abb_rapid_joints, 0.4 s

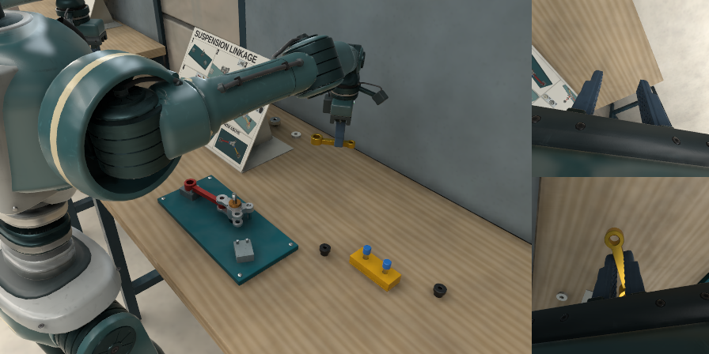R joints 92 16 -123 40 -63 71 85, 630 -224 125, 0 0 -100, -92 -40 0, 11. L joints 83 79 -70 129 98 -102 86, 329 313 272, 0 0 -100, -57 82 0, 46. Torso joints 494. Base. Camera -222 -638 687, 65 49 -59, 60 -80 -1
T_ROB_R: MoveAbsJ [92.2,16.1,-123.5,40.1,-62.5,71.4,85.2], vmax, fine, tool0;
T_ROB_R: g_MoveTo 10.8;
T_ROB_L: MoveAbsJ [83.4,78.6,-69.6,129.2,97.8,-101.6,85.6], vmax, fine, tool0;
T_ROB_L: g_MoveTo 45.9;
Set_torso [494.4];
Set_base [0.0,0.0,0.0];

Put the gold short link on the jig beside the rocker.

T_ROB_R: MoveAbsJ [91.7,15.9,-123.3,39.7,-62.7,71.2,85.1], vmax, fine, tool0;
T_ROB_R: g_MoveTo 0.0;
T_ROB_L: MoveAbsJ [83.1,78.8,-70.1,129.4,97.4,-101.0,85.6], vmax, fine, tool0;
Set_torso [504.0];
Set_base [-0.3,-0.2,0.0];
